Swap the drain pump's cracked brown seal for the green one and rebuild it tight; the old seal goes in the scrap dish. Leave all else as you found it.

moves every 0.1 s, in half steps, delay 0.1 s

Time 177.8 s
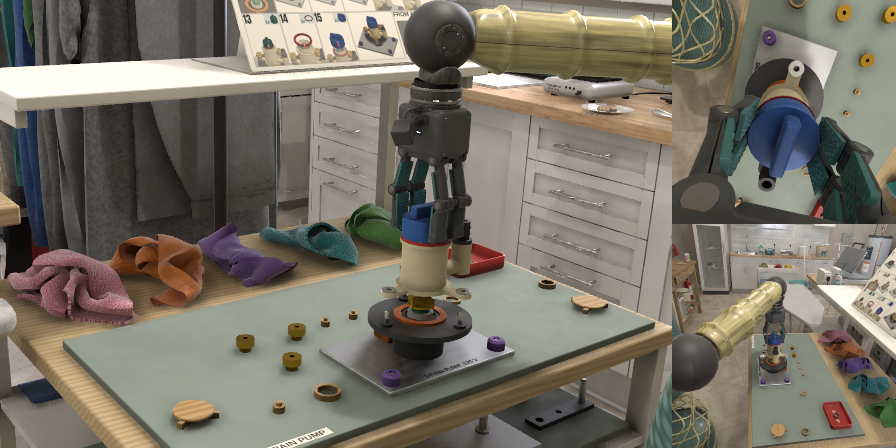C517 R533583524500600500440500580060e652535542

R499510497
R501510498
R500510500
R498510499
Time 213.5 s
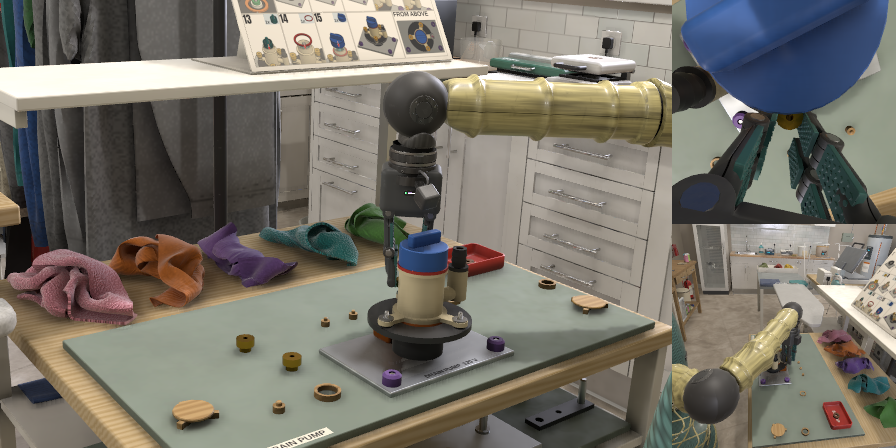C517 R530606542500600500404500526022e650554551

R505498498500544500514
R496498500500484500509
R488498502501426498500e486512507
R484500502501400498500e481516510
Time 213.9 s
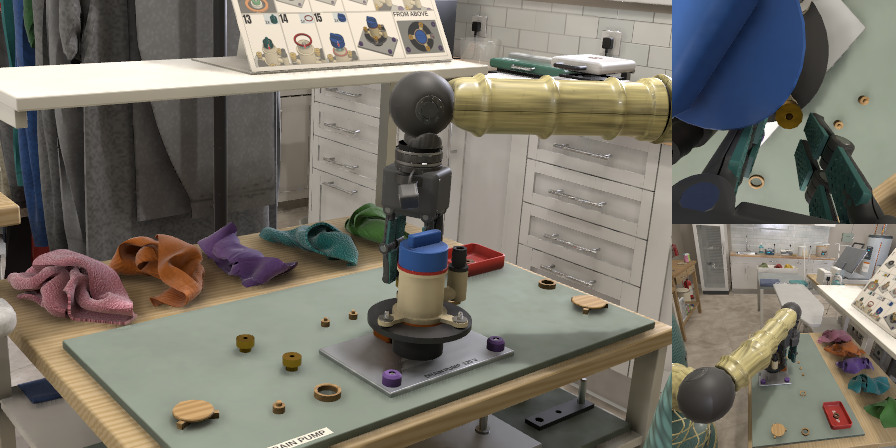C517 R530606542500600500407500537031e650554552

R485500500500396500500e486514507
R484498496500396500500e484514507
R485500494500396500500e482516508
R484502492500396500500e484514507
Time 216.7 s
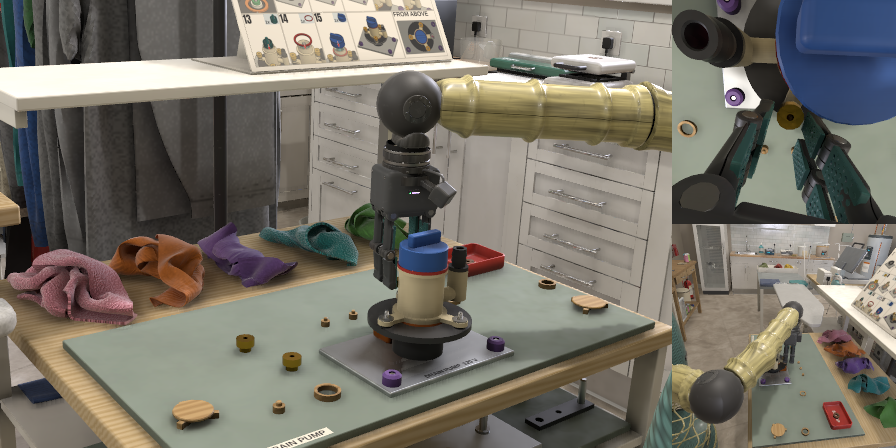C517 R526606541500600500417500444031e645558554

R491500490500412500500e491512505
R495500491500438500484
R499500497500494500500
R504500506500558500500
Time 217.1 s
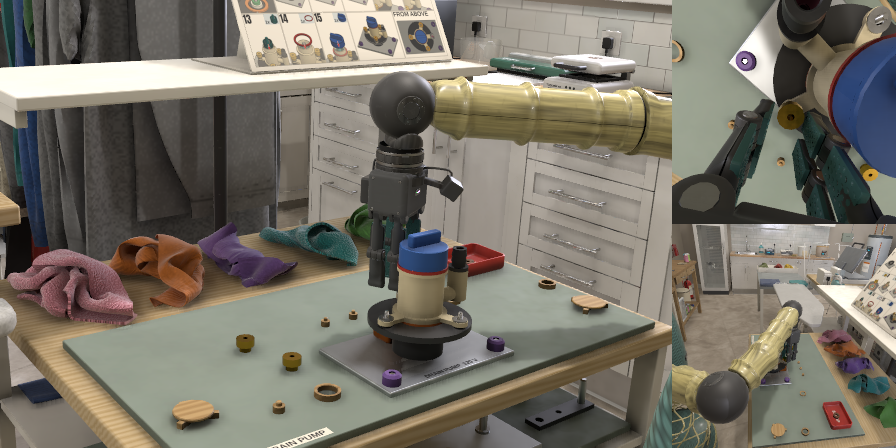C517 R525606539500600500459500409023e644559554

R508498512500596500500e515490495
R513498510500606500500e517494496
R514498508500606500500e517490494
R516498504500604500504e518484492
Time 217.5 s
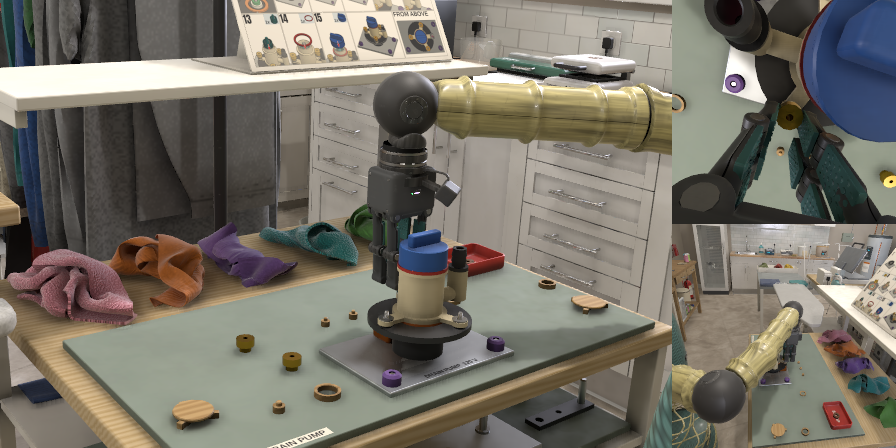C517 R527606542500600500410500455022e647557553

R517498500500604500500e518484492
R516500498500604500500e516488493
R515500495501594498500e514486492
R510500495501570498500e509486493
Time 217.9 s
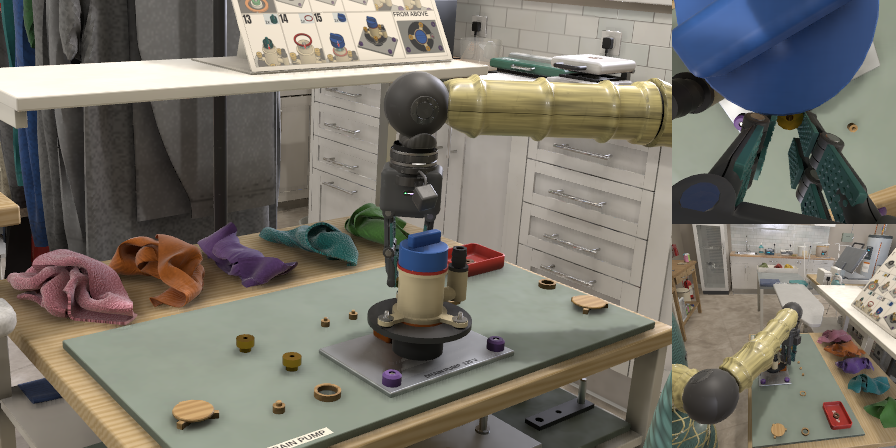C517 R530606542500600500405500531022e650554551

R503500497500528500514e503494497
R496498500500464500509
R488498504501416498500e484512507
R484498502501398498500e481518510
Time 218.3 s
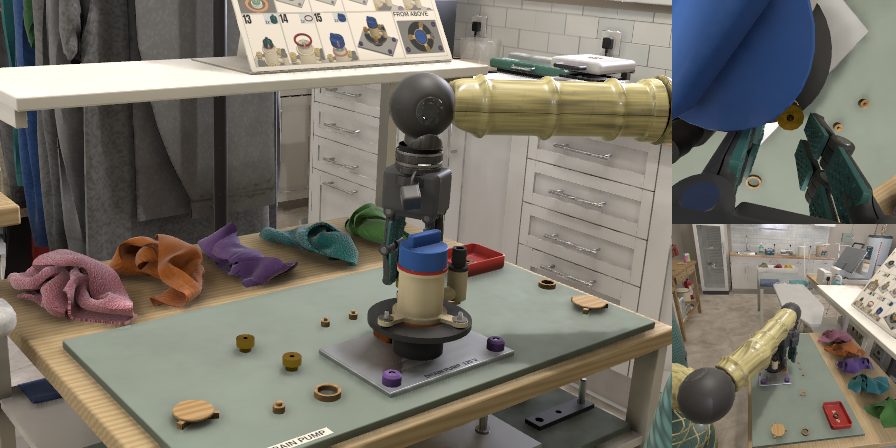C517 R530606542499600500405499531032e650554552

R484502498500396500500e479518509
R484500496500396500500e482514508
R483500493500396500500e483512506
R484500492500396500500e483512506
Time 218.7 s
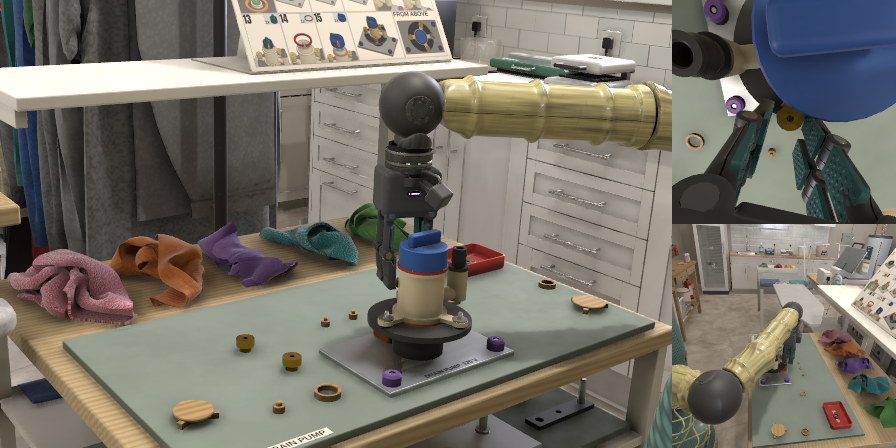C517 R527606542500600500410500456031e646558553

R489500489500398500500e487514506
R494500489500420500500e490510505
R495500491500450500484e495504502
R500498500500512500500e503496499
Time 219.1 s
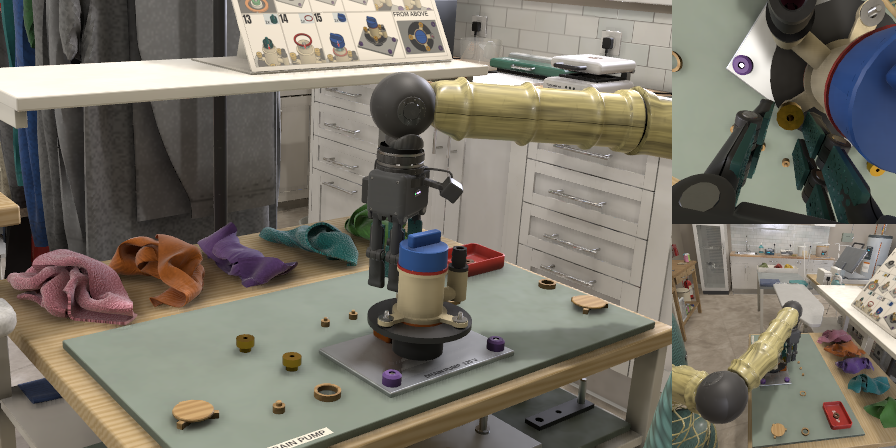C517 R525606540500600500456500410031e643560554

R506498507500574500500
R511498511500602500500e515488495
R514498508500606500500e517492496
R515498506500606500500e517490494
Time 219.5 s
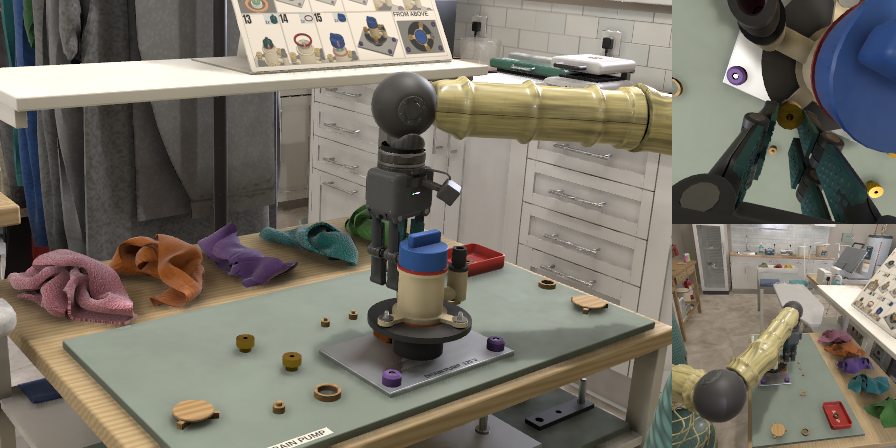C517 R526606541500600500417500444022e646558553

R516498502500604500504e518486492
R515498500500604500500e518486492
R515498495500604500500e516484491
R513498494500588500500e512486492
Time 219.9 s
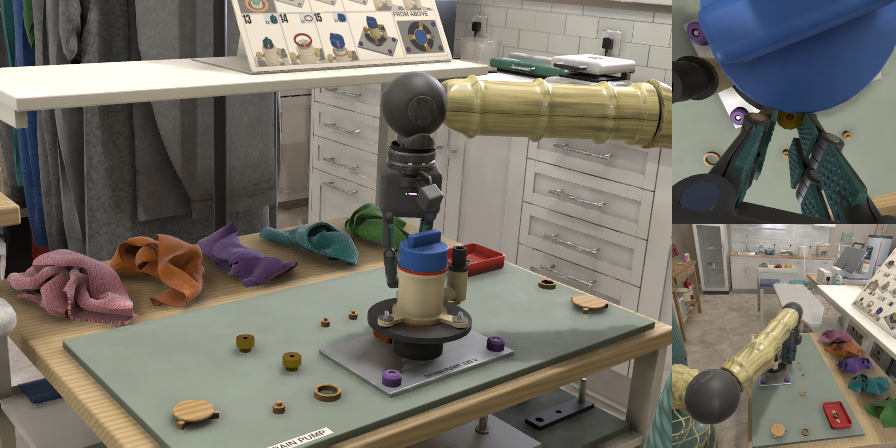C517 R529606542500600500402500518022e650555552

R509498495500562500515e509490495
R501498498500508500509e500498500
R493498502500446500500e490508505
R486500503501408498500
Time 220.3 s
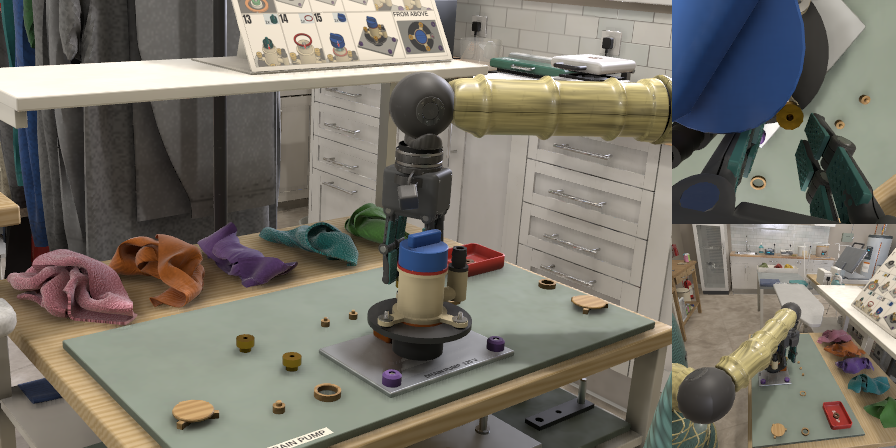C517 R531606542500600500410500543033e650554552

R483500500501396498500e482514508
R484500496500394500500e484518509
R485500494500396500500e484516509
R485500494500396500500e484514507
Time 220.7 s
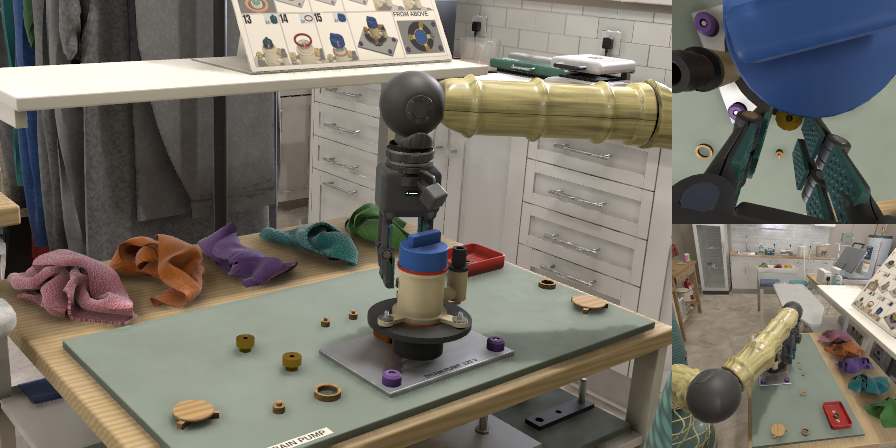C517 R528606541500600500405500468031e646557553

R487500490500394500500e484514507
R491500486500392500500e489514506
R494500487500416500500e492508503
R496500494500460500500e497504501
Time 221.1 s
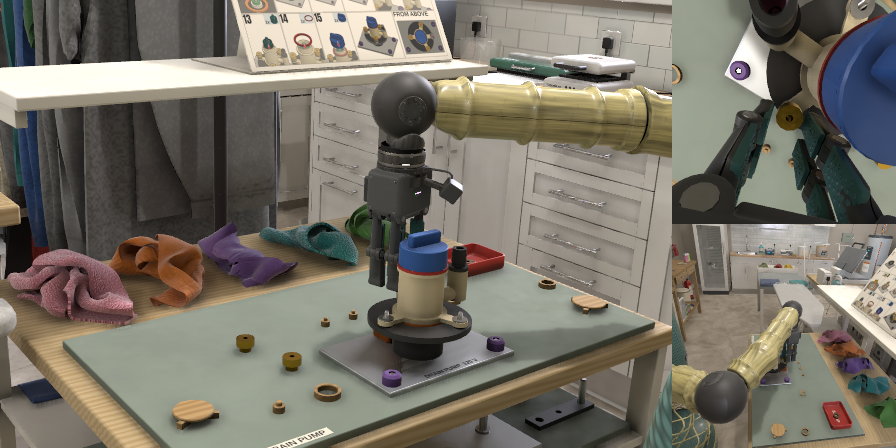C517 R525606539500600500455500411031e644560554

hold
hold
R501500498500500500500
R501500498500500500483
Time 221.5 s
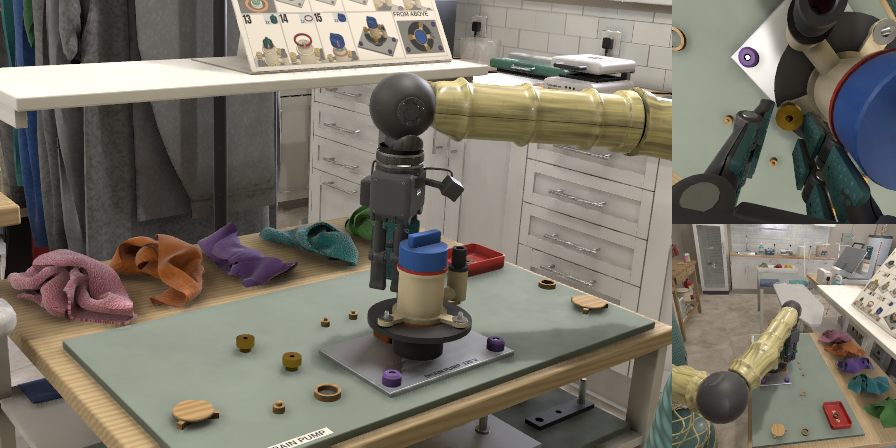C517 R525606539500600500464500407031e643560554

R500500500
hold
hold
R499500502500512500500
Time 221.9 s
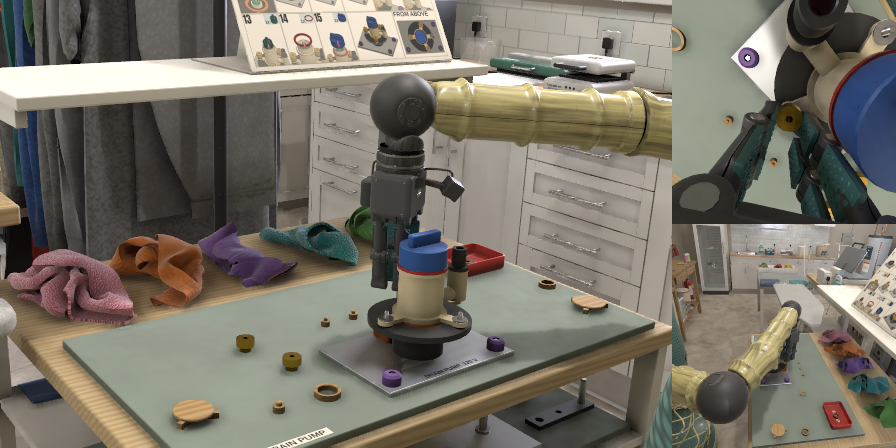C517 R525606539500600500464500407022e644560554

R502498505500532500500
R503498508500548500500
R503498508500554500500e507498498
R505498509500554500500
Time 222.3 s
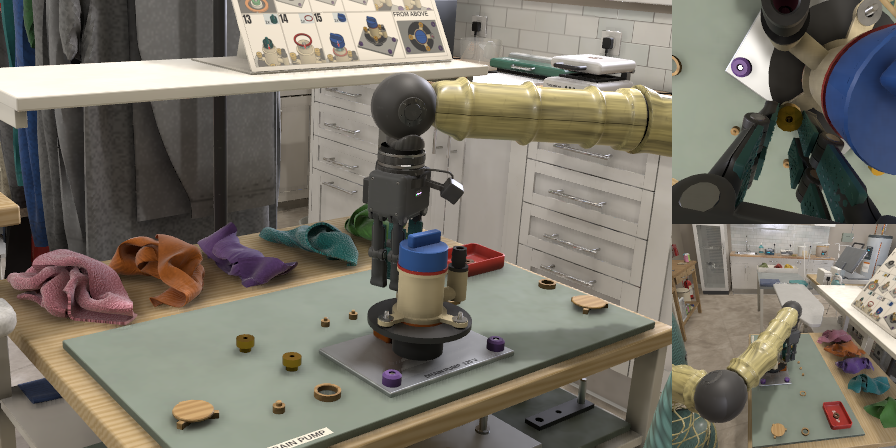C517 R526606540500600500437500422022e645559554

R505498509500554500500
R506498507500554500500
R506498507500554500500e509498499
R506498507502554501500
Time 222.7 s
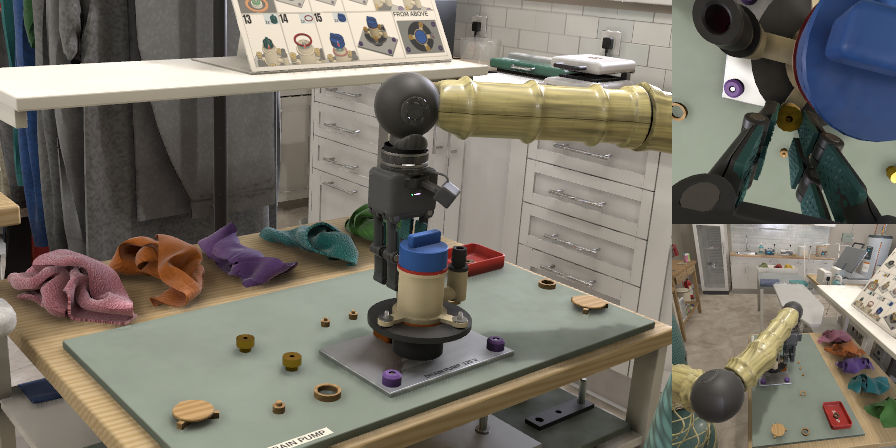C517 R527606541500600500412500452022e646558553

R507498505502554501500
R507498505502554501500
R507498503500554500500
R507498503500554500500e508496497
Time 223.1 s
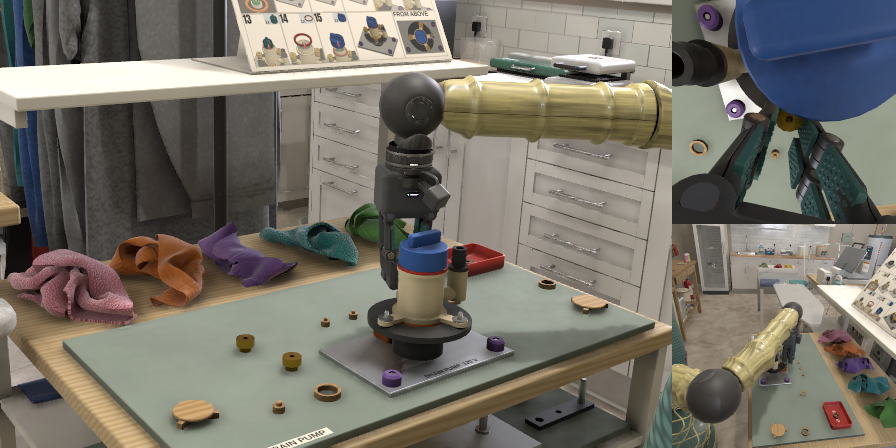C517 R528606542500600500400500491022e648555552

R508498501500554500500e510498497
R508498501500554500500e508494497
R509498499500554500500e508492497
R509498499500554500500e509490495
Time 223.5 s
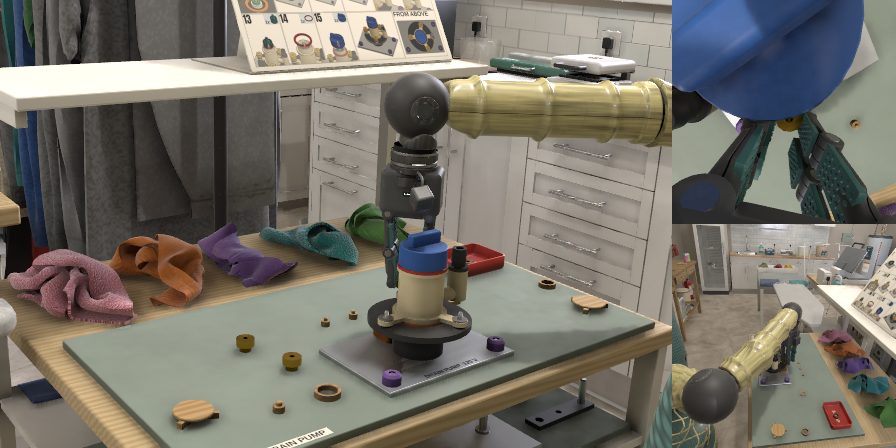C517 R530606541500600500404500530022e650555552

R507498498501556498500e509490495
R507496498501544498500
R504498500500522500500
hold
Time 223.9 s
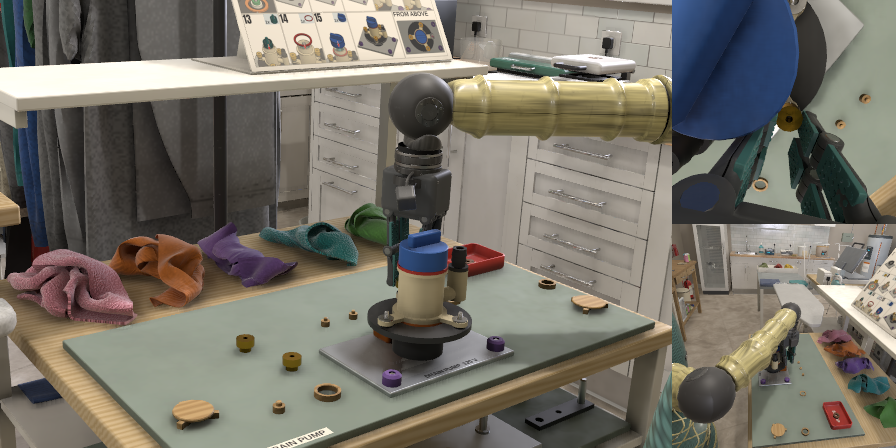C517 R531606541500600500417500555022e651553551

hold
R497498503501470498514
R491498505501436498509e489510506
R490498505500424500500e488516508
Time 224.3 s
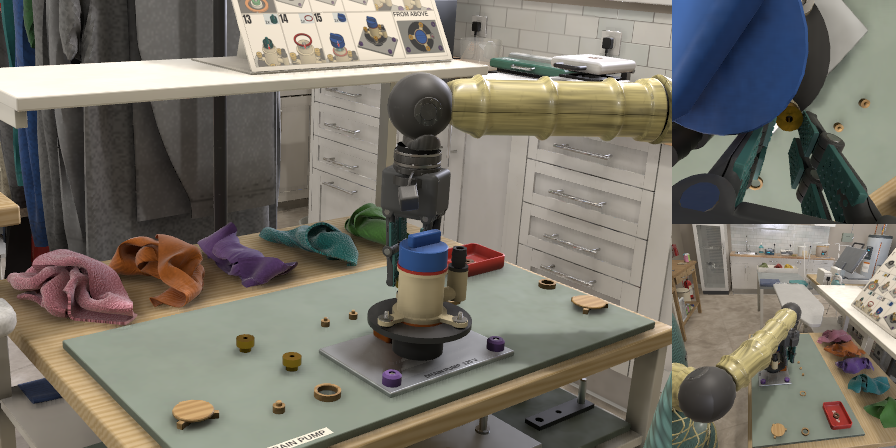C517 R530606542500600500406500535032e650554552

R491500501500428500500e491510505
R494500500500454500500e495504502
R496498499
hold
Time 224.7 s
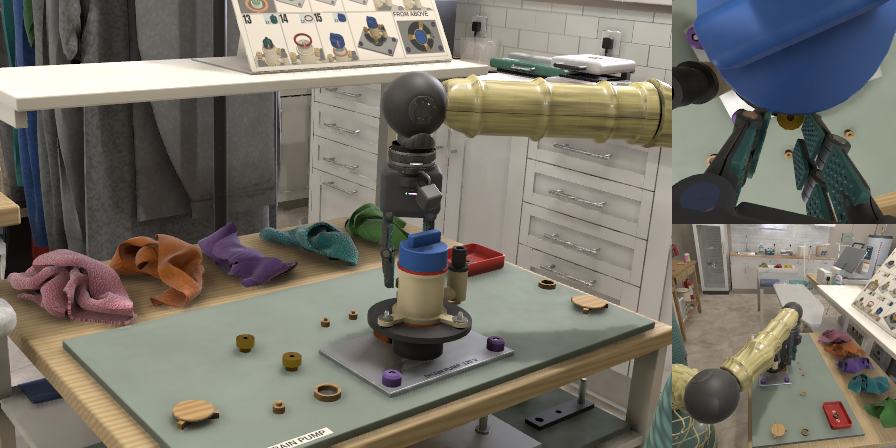C517 R529606542500600500400500501031e648555552

hold
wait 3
R501500498502500501483
hold
R498498499500500500500
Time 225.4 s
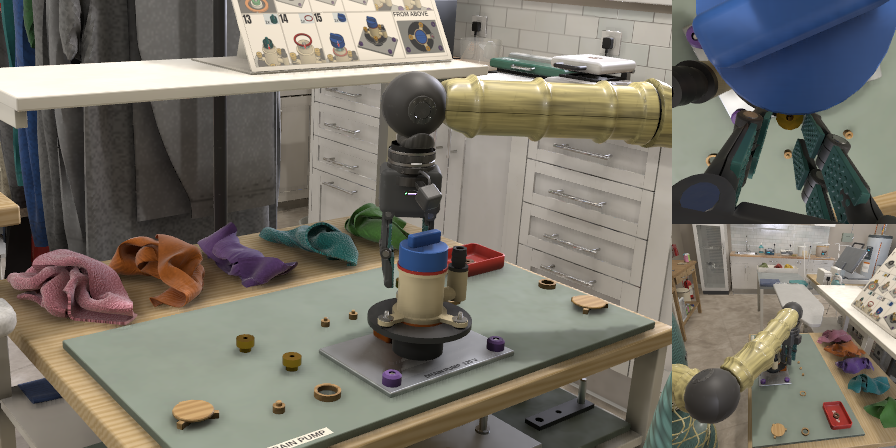C517 R529606542500600500400500502024e649555552

hold
R500498500500504500500
R503498499500522500500
R505500498500538500500
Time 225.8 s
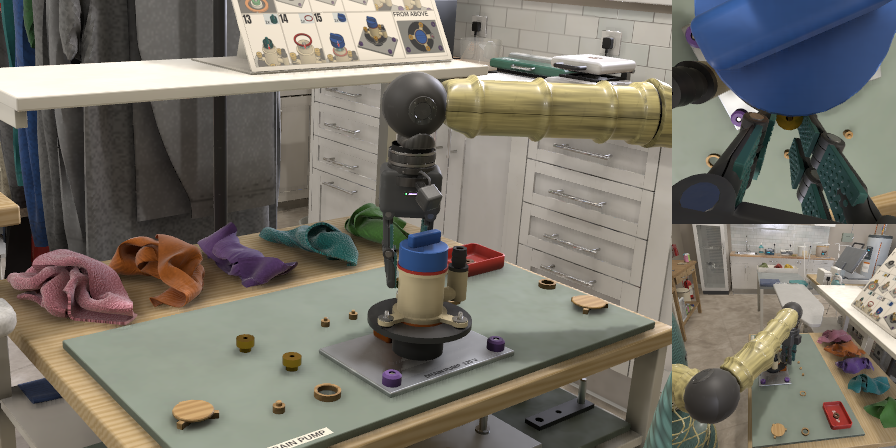C517 R529606542500600500400500504023e649555552

R505500498500536500500e507498498
R498500499500484500500
hold
hold
